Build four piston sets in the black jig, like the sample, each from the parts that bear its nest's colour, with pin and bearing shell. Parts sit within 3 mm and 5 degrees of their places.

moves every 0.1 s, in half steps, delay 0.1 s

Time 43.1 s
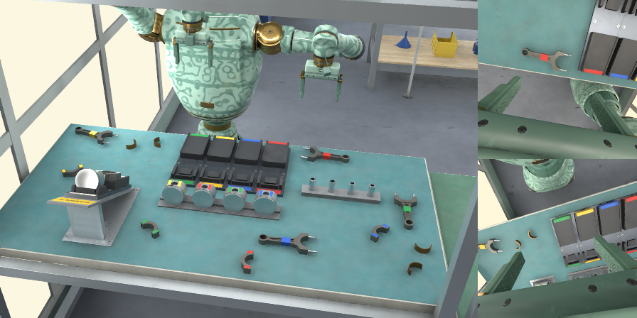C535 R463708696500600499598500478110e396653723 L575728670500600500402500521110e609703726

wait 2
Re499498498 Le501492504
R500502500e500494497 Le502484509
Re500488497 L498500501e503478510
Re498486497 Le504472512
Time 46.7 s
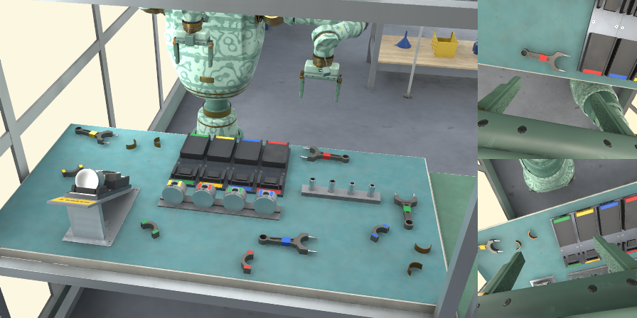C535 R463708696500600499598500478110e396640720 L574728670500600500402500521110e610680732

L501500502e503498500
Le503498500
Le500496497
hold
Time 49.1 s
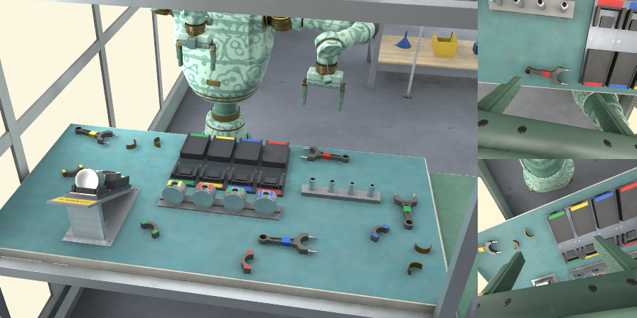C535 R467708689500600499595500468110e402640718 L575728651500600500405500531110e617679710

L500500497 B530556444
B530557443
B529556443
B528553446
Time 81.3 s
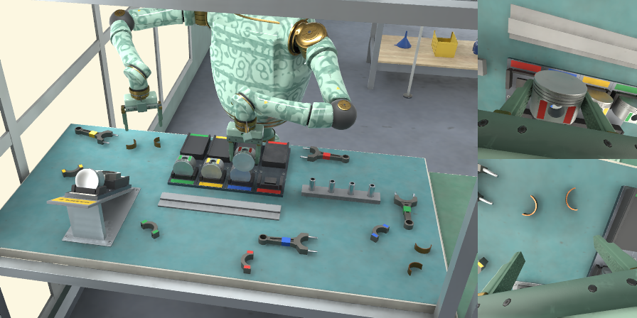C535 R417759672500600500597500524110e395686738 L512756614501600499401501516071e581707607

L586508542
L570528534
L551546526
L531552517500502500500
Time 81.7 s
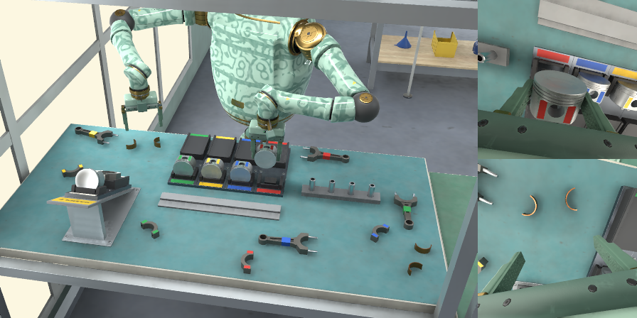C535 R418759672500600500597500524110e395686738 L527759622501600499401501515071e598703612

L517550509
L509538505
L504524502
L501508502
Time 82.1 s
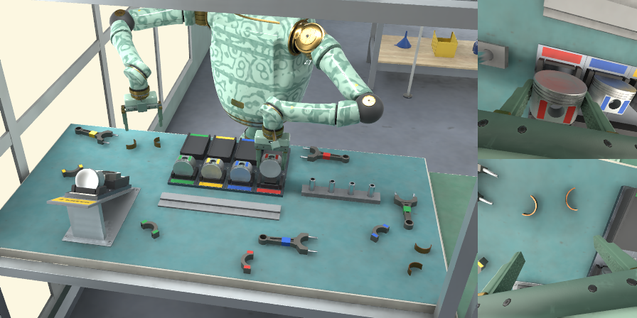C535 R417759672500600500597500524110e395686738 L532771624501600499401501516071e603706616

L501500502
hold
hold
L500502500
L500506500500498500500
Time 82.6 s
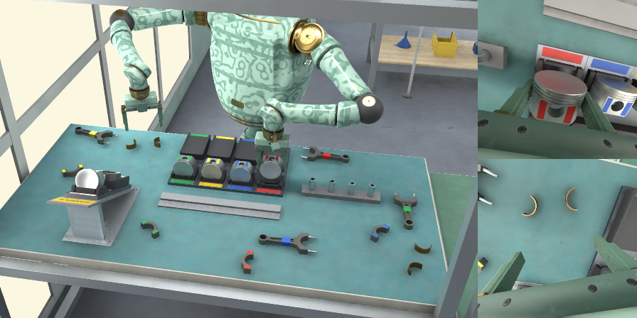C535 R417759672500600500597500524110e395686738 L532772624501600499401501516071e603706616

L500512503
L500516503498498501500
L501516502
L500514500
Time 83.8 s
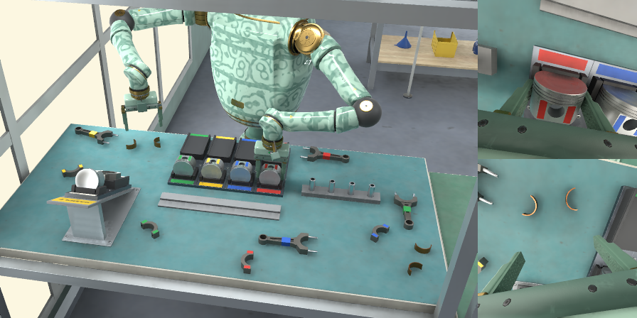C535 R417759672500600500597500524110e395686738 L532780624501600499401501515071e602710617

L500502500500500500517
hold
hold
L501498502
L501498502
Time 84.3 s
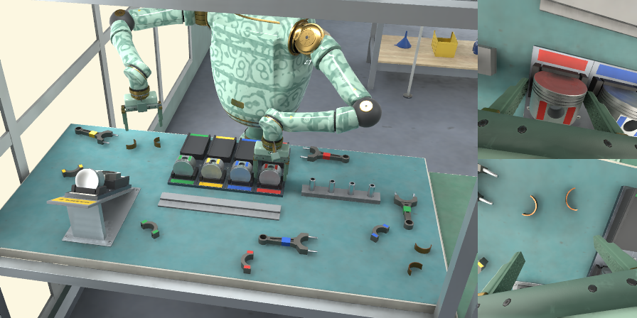C535 R417759672500600500597500524110e395686738 L532781624501600499401501515088e602710617

hold
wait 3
L502500499
hold
hold
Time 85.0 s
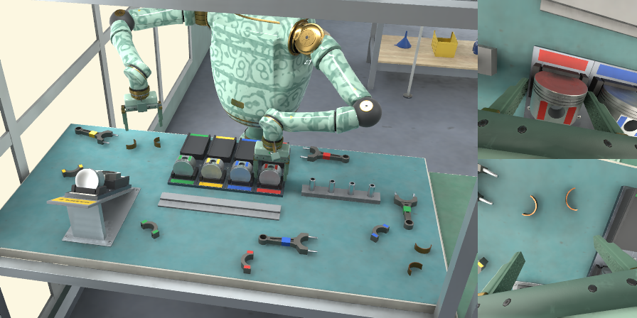C535 R417759672500600500597500524110e395686738 L532781624501600499401501515088e602710617

hold
L501486502
L501472502
L501452502
L503434500
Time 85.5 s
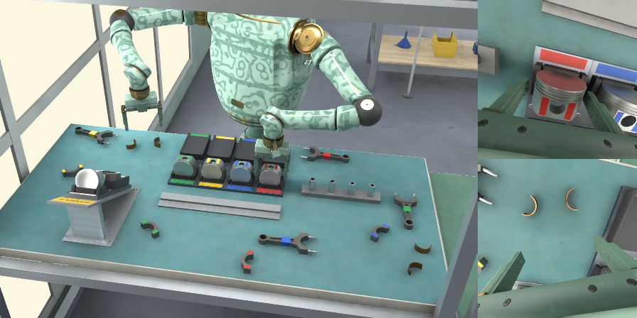C535 R417759672500600500597500524110e395686738 L532778624501600499401501515088e603709617

L510436497
L523450494
L552468485
L575482476
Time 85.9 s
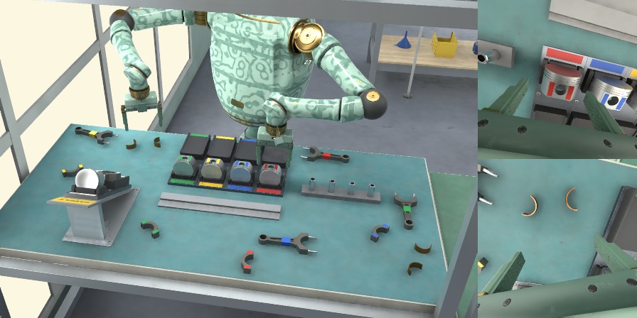C535 R417759672500600500597500524110e395686738 L534766623500600499401500515088e606701616

L590488472
L598492469
L599496468
L601502469502500499500
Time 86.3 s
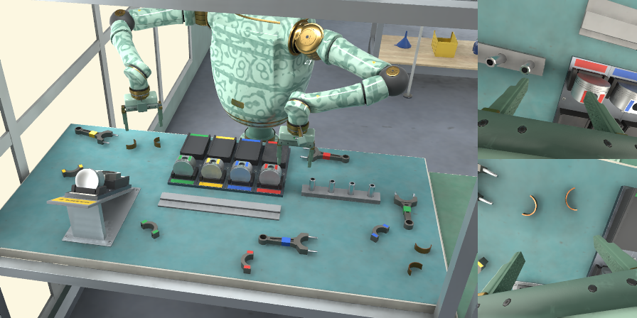C535 R418759672500600500597500524110e395686738 L554762617500600499401501515088e622683624

L599504468
L601508467500500500500
L601510467
L602512468
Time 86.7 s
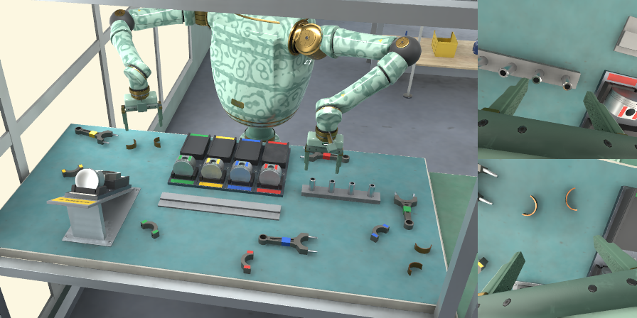C535 R417759672500600500597500524110e395686738 L576763610501600500401501515088e629665635

L599512468
L599514468e510488523
L601516467
L601518467
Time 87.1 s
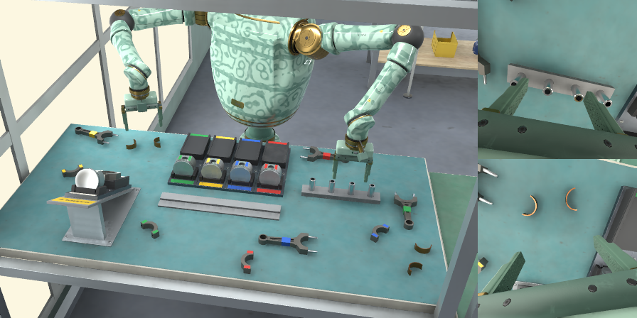C535 R417759672500600500597500524110e395686738 L598766603501600500401501515088e631658641

L602520468
L599520468
L598520466
L593520470
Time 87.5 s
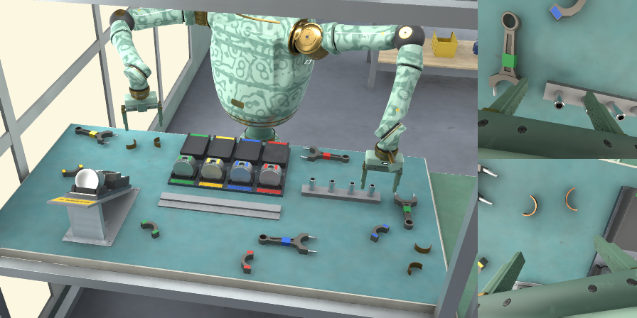C535 R417759672500600500597500524110e395686738 L620770596500600500401500515088e632660642

L581518474
L565514479499502498500
L544510485
L527506492
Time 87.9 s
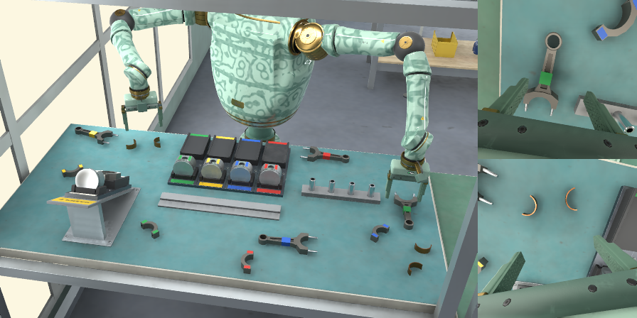C535 R418759672500600500597500524110e395686738 L637773590500600501401500516088e632666640

L513502497
hold
hold
hold
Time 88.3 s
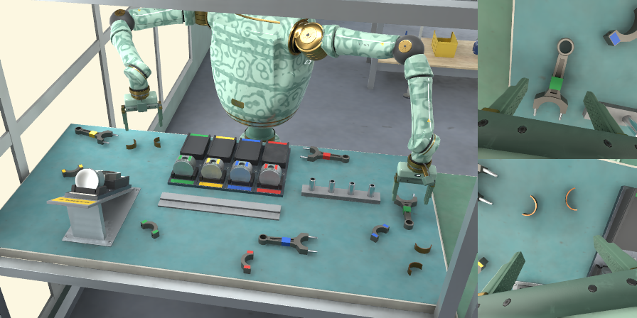C535 R418759672500600500597500524110e395686738 L642775589501600500401501516088e632668639

hold
L501504502500500500464
L501510504
L502520506
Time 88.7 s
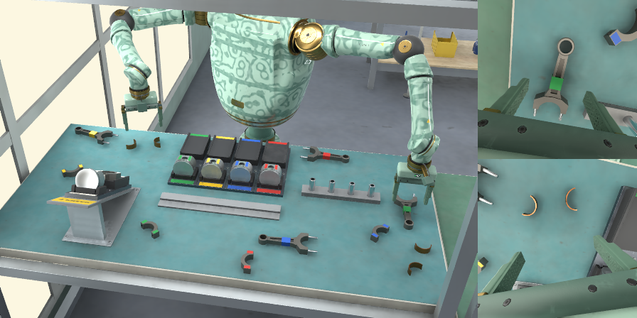C535 R417759672500600500597500524110e395686738 L642775589501600500401501516087e632668639

L503528508
L503534510499500498500
L502538509
L502534506
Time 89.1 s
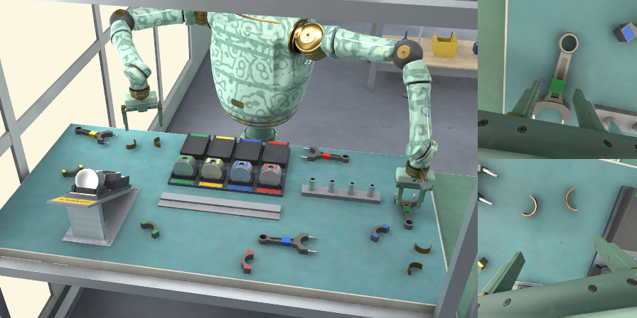C535 R418759672500600500597500524110e395686738 L642782591501600500401501517052e631671637

L501528502
L501518502
L500512500
hold
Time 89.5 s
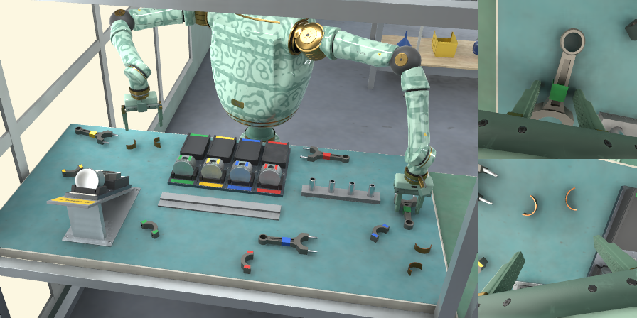C535 R418759672500600500597500524110e395686738 L642788591501600500401501517052e630675635

hold
hold
L500500500500500500460
L500500500500500500460
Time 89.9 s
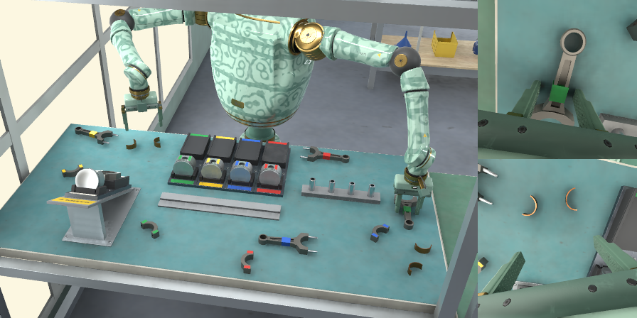C535 R418759672500600500597500524110e395686738 L642788591501600500401501517050e630676634

L500498500500500500465
L501498502
hold
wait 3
L498486501
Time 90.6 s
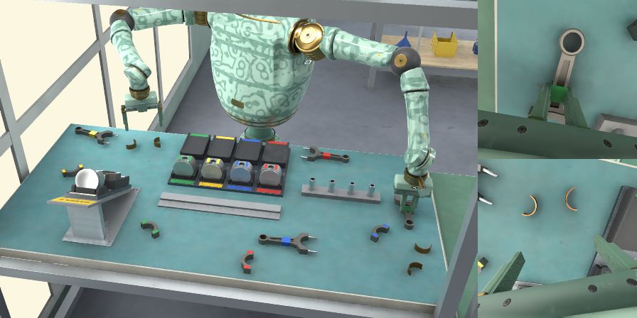C535 R418759672500600500597500524110e395686738 L642788591501600500401501517021e630676634

L492472503
L473452508
L456434512e516454533
L438426515
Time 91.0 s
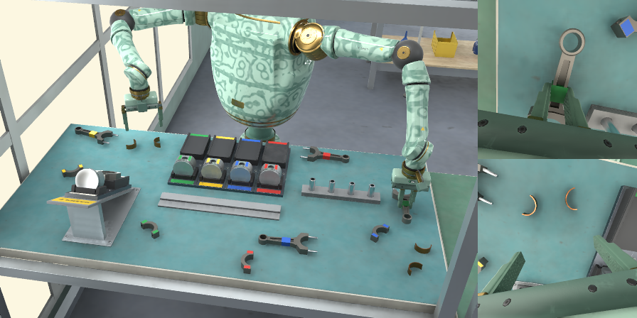C535 R418759672500600500597500524110e395686738 L639781592502600500401502517021e631671637

L424428519
L412444524501500502500
L400462525
R500500500 L394476527
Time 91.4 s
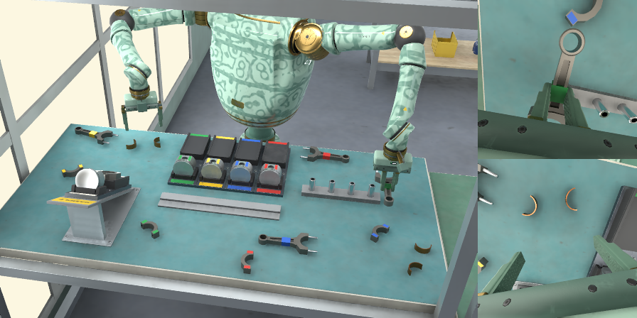C535 R418759672500600500597500524110e395686738 L622768596502600499401502516021e632659643

L394482530
L395484532e494502489
L395484532e496514485
L395484532e494522479
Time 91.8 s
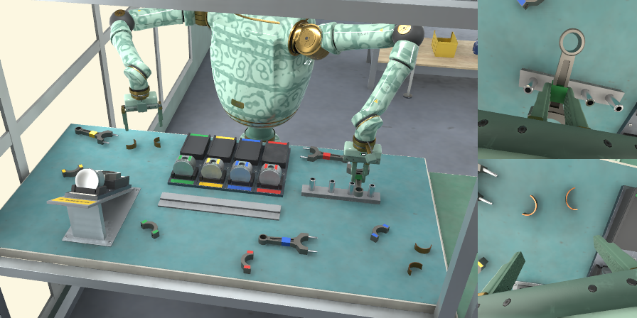C535 R418759672500600500597500524110e395686738 L599765602502600499401502516021e631657641

L396484533501500502500
L398486535
L399486536
L400486538
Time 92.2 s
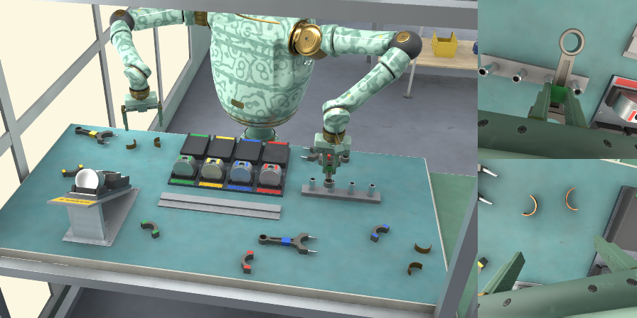C535 R417759672500600500597500524110e395686738 L576762609502600499401502516021e629663636

L400488538
L398490539
L400490541
L401492542
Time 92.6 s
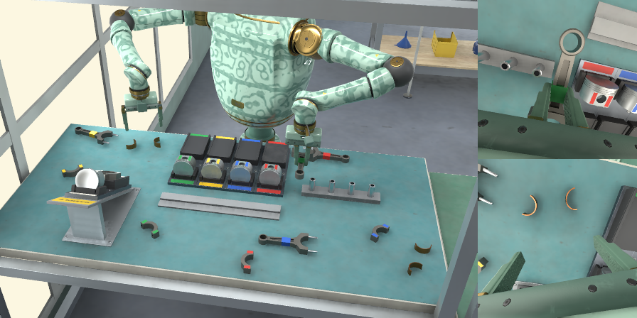C535 R418759672500600500597500524110e395686738 L553760617501600499401501516021e623680626

L401496542e416604454
L402498544e400590457
L403500545e391576461
L405500547
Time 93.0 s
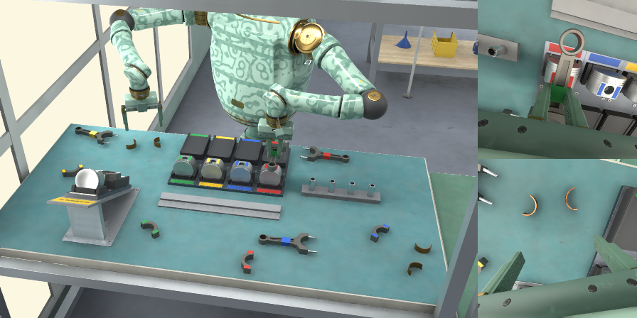C535 R418759672500600500597500524110e395686738 L531760627501600499401501516021e605703616

L404500550
L406500551
L406500551
L407500553e383524503
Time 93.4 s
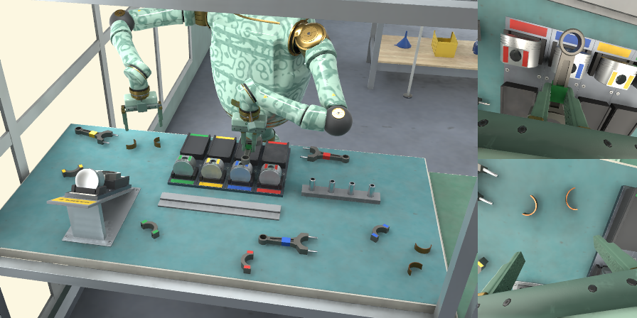C535 R417759672500600500597500524110e395686738 L513760636501600499401501516021e579714610

L407502553e386522513
L408502554e388514519
L406502556e391510527
L406502556e396508536
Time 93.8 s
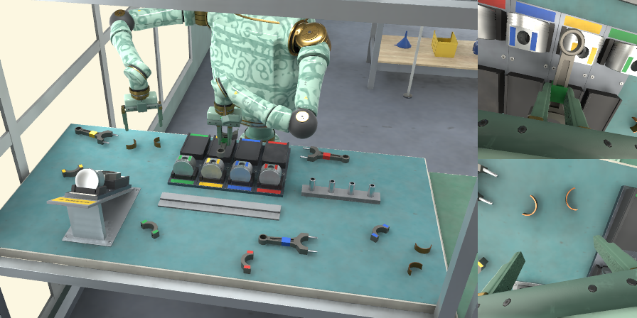C535 R417759672500600500597500524110e395686738 L492762648501600499401501516021e553718612

L409502556e404508543
L415504554
L421506549
L442516536
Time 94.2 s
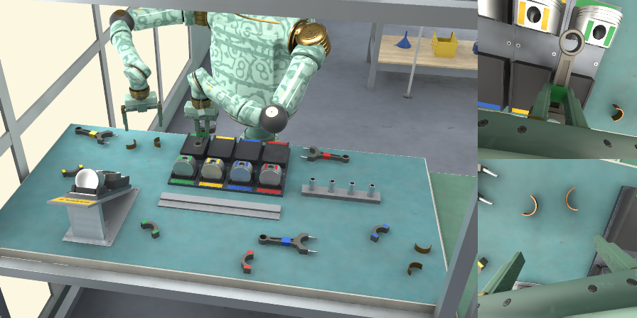C535 R417759672500600500597500524110e395686738 L470763661501600498401501516021e531719621

L463530524
L481546512e500540536
L494556505
L502546499
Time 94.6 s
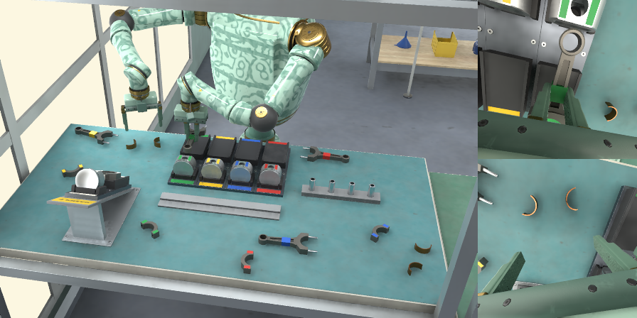C535 R417759672500600500597500524110e395686738 L462771666501600499401501516021e524724630

L502530499
L502514499
hold
hold
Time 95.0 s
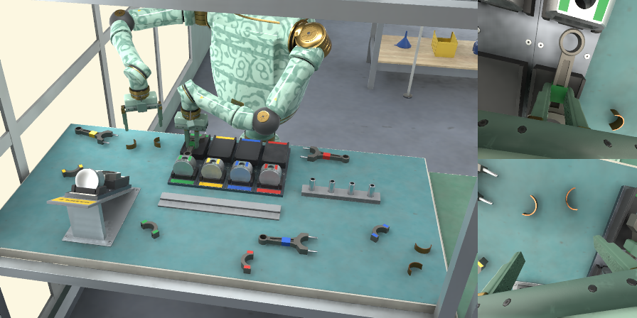C535 R417759672500600500597500524110e395686738 L462777666501600499401501516021e526728633

hold
L502498499
L500502497500500497500
L500504497499500496500
L500504497496500495500
